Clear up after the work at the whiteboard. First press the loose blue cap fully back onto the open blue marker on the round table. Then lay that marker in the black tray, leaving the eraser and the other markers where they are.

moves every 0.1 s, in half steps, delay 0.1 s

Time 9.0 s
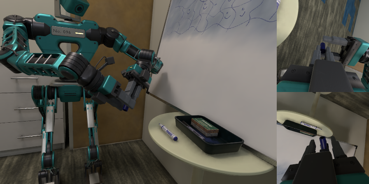C513 R493547385569561538432536564050e390514398 L493543387474571435431439461017e523517494

hold
hold
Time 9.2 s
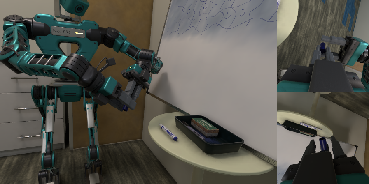C513 R494548385569561538433536564050e391514398 L493543387474571435431439461017e523517494

R500500500500500500460
R500500500500500500460
R500500500500500500460
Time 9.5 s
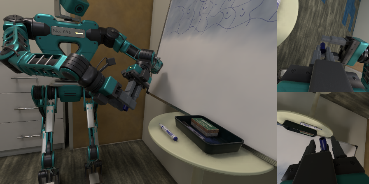C513 R494548385569561538433536564050e391513398 L493543387474571435431439461017e523517494

R500500500500500500460
hold
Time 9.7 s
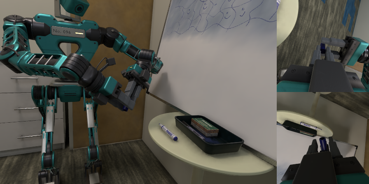C513 R494548385569561538433536564032e391513398 L493543387474571435431439461017e523517494

hold
hold
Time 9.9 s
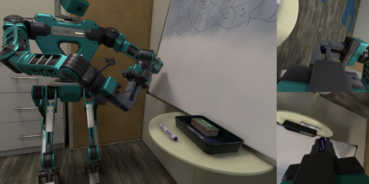C513 R494548385569561538432536564019e391514398 L493543387474571434431439461017e523517494

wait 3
L498500501500502500525
hold
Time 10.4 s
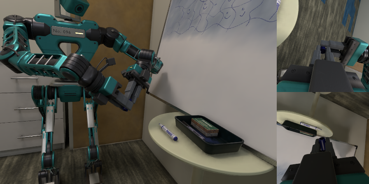C513 R494548385569561538432536564018e390514398 L493543387474571434431439461017e523517494

hold
hold
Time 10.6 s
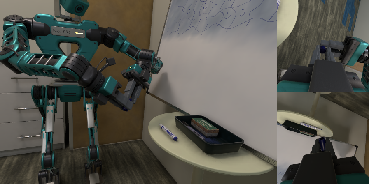C513 R494548385569561538433536564018e390514398 L493543387474571434431439462024e523517494

L502500499
hold
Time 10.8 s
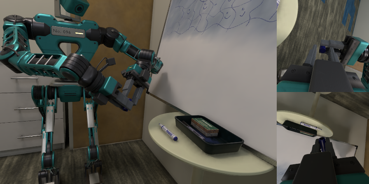C513 R494548385569561538433536564018e391513398 L493543387473571435431439462042e523517494

L506494508
L516480523500500496500
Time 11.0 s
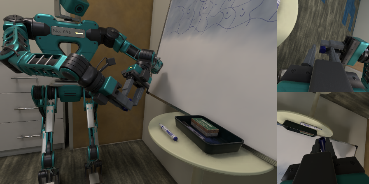C513 R494548385569561538433536564018e391513398 L493543387474571435431439462042e523517494

L530484525503500487500
L543504515505502478500
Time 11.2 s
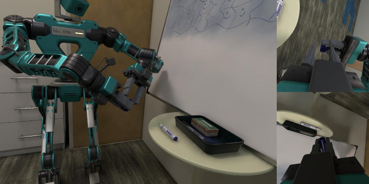C513 R494548385569561538433536564018e391513398 L495541389475571434430440462042e524515496

R498498510498500496500 L552520506506504471500
R495492527492496488500 L555526507504504467500
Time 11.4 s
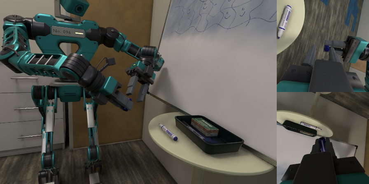C513 R494548385569561538433536564018e391513398 L499541391480574436425446462042e525513497

R493486544488494479500 L555524504504504467500
R491482558486492471500e448556508 L555526504506502466500
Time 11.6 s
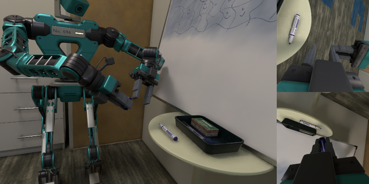C513 R493547388571560537433541562018e387516398 L506544391489577437418457462042e525512498

R489480563485492470500e449556514 L555526504506502466500
R488476566485492470500e454548516 L554526505505504469500
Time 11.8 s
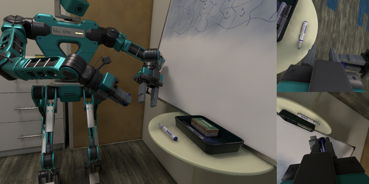C513 R492545394576554536437551558018e381522399 L512547392498579439413469462042e526511497

R487476569484490468500e458542519 L551524504505504469500
R487478569482490469500e462540523 L545522505504502471500
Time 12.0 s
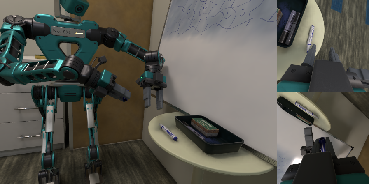C513 R492543399580549535440559554018e376528400 L516549392505580440410478463042e526511498

R487480564483490470500 L537516502503502479500
R489480559486492471500 L528512502503500483500
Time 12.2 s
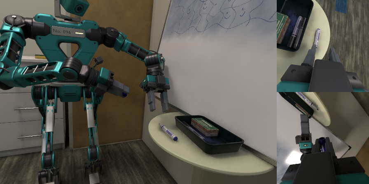C513 R490540407584541535446570548018e372532403 L522551393513580441407489464042e526511498

R491482549489494477500 L516506501501500488500
R494486537490494485500
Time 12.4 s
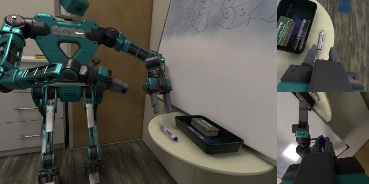C513 R488537416588532536455580540018e369536405 L526553393520579442406498465042e526511498

R495492522495496489500
R498498510 L500502500
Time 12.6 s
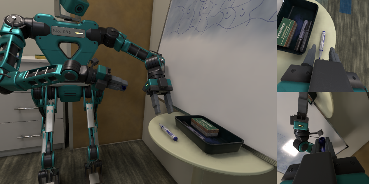C513 R488536419589528536459584537018e367538407 L527554393522578442406500465042e526511498

hold
L500500500
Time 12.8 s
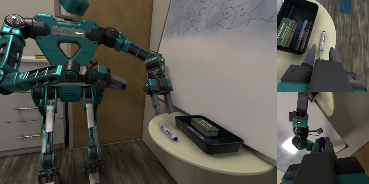C513 R487535421590526536461585535018e367538408 L527554393522578442406500465042e525511498

hold
L503506492
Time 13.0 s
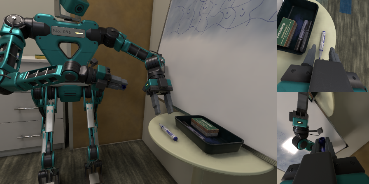C513 R487535421590526537461585535018e367538408 L527554393522578442406500465042e525511498

L510520479
L515534466
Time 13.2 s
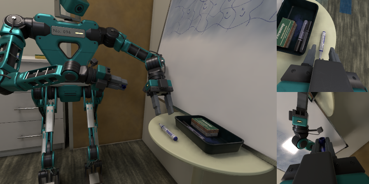C513 R487535421589526536461585535018e367538408 L528555392522578442406500465042e525512497

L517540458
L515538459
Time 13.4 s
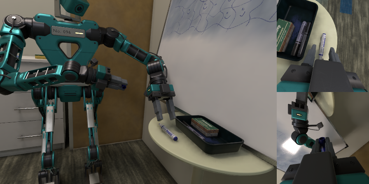C513 R487535421589526536461585535018e367538408 L529559387522579442406500465042e524514494

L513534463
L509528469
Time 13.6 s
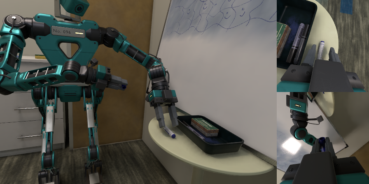C513 R487535421589526536461585535018e367538408 L531563384522579442406500465042e522517489

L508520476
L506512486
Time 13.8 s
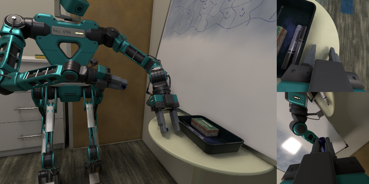C513 R487535421589526536461585535018e367538408 L532566380522579442406500465042e520519486

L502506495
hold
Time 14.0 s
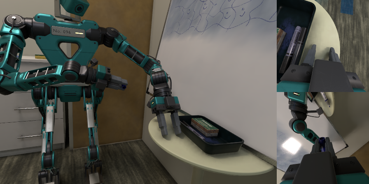C513 R487535421589526537461585535018e367538408 L533568378522579442406500465042e520519484

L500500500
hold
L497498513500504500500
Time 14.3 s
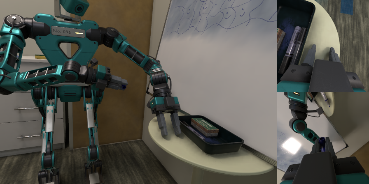C513 R487535421589526537461585535018e367538408 L533568378522578442406500465042e519519484

L492494533500512500500
L488494548500518500500
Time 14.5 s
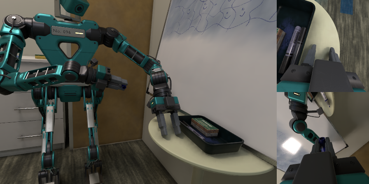C513 R487535421589526537461585535018e367538408 L532567379521578442406500466042e520519485

L487494551500520500500
L487498551500518500500
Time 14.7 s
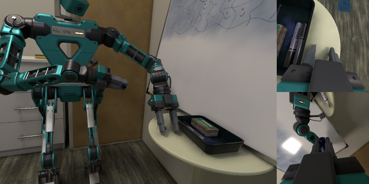C513 R487535421589526537461585535018e367538408 L531567385517578440404500472042e522517491

L489502546500516500500
L488504539501516502500
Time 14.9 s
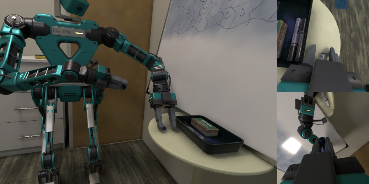C513 R487535421589526537461585535018e367538408 L530566390513578439402500479042e524515497

L491506536501514502500
L493504526500510500500
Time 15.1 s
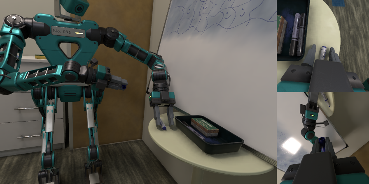C513 R487535421589526537461585535018e367538408 L528567395509578439401500485042e525512501

L496502511
hold
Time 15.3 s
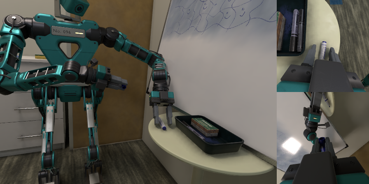C513 R487535421589526537461585535018e367538408 L528567398507578438401500489042e526511504

hold
hold
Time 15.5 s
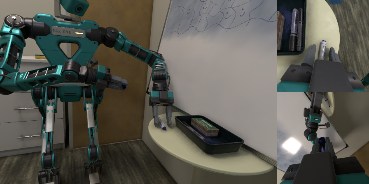C513 R487535421589526537461585535018e367538408 L528567398506578438401500489042e526511504

L500500500500500500460
L500500500500500500460
L500500500500500500460
hold
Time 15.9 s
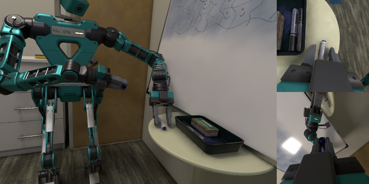C513 R487535421589526537461585535018e367538408 L527567398506578438401500490042e526511504

L500500500500500500466
hold
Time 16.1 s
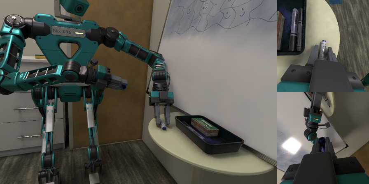C513 R487535421589526537461585535018e367538408 L527567398506578438401500490029e526511504

hold
hold
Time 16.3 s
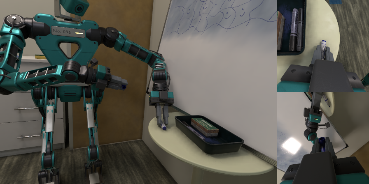C513 R487535421589526537461585535018e367538408 L527567398506578438401500490015e526511504

R503500501499500498500 L496486497502496504500
R506500504496498496500 L490460494504492509500
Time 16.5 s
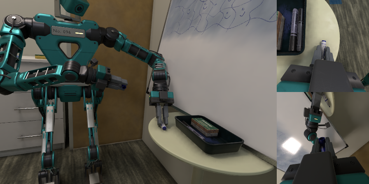C513 R487535421589526537461585535018e367538408 L527567398506578438401500490015e526511504

R509498505494498492500 L478434486506490513500
R513498505494496487500 L464418482505488515500e509480473
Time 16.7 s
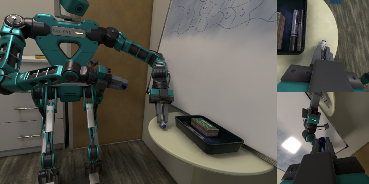C513 R488535421590525537462586533018e367538408 L526563398506580440401497486015e526510504

R515498504492496484500 L453414481505486515500e506486468
R518498505491496482500 L446414482507486514500e503494461
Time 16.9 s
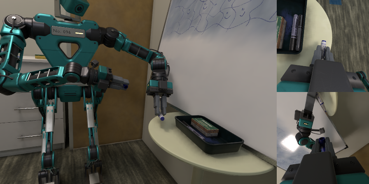C513 R490535422590522537466589531018e368539409 L523554396504581442402491482015e527508501

R518498505492496484500 L446430482507486519500
R518498500490498485500 L452458484509482522500
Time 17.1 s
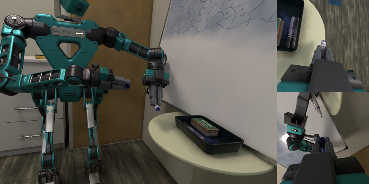C513 R491535422591517538472592527018e370540411 L517545394502583444404487476015e527507497

R518500496491498487500 L460486486510480524500
R515504490495498489500 L472508489510480524500
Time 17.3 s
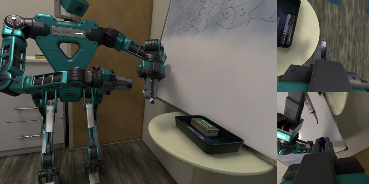C513 R494535422591513539477595523018e372541412 L511539392499585447407479469015e527507492

R513504487496498493500 L483518493508484521500
R510504484 L489518496505488515500
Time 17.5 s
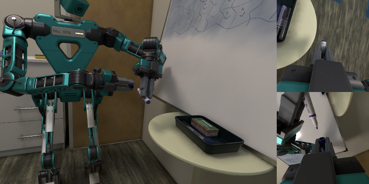C513 R495535422591510539481596521018e374541414 L508540391495586450412472461015e526509488

R505502488 L493512499503494510500
L497506499502498504500
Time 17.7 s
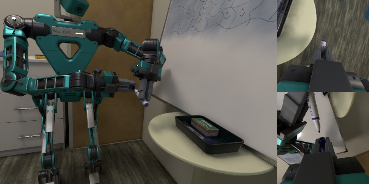C513 R497535420591509540482596520018e375541414 L507542390492587452416468456015e525510487

hold
L500500500
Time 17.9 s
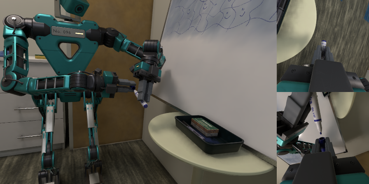C513 R497536419591509540482596520018e375541414 L506543390491587452417467455015e525510487

hold
R502502495
R504506485
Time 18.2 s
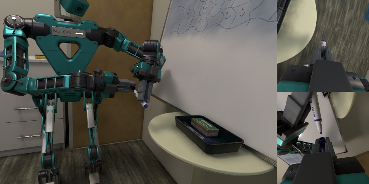C513 R497536419591509540482596520018e375541414 L506543390491587452417467455015e525510487

R506508475
R510510471
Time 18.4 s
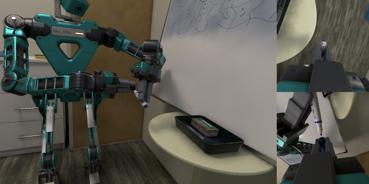C513 R497536417591509539482596520018e376541414 L506543390491587452417467455015e525510487

R515510466501500502500
R515510466
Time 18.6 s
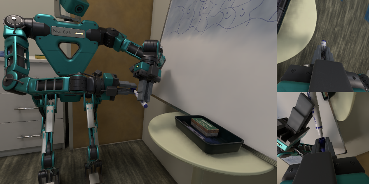C513 R498537414591509540482596520018e378540414 L506543390491587452417467455015e525510487

R513508471
R509508478
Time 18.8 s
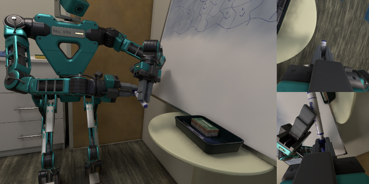C513 R500538410591509540481596521018e380538413 L506543390491587452417467455015e525510487

R505506484
hold
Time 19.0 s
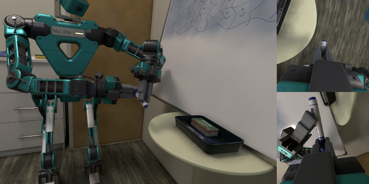C513 R501539409591509541481596520018e382537413 L507543390492587452417467455015e525511487

R499502494
R494498505
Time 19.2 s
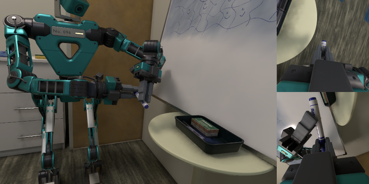C513 R501539408591509541482596520018e383537413 L507543390492587452417467455015e525511487

R494498510
R495498509
